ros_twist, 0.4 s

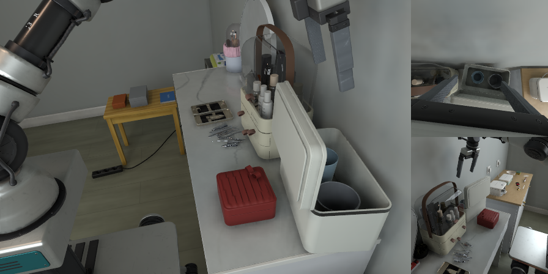R 667 67 353, 30 -5 -95, -15 -99 0, 128. Camera 350 -416 589, 8 81 -58, 98 -17 -10

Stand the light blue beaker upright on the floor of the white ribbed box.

finished: true
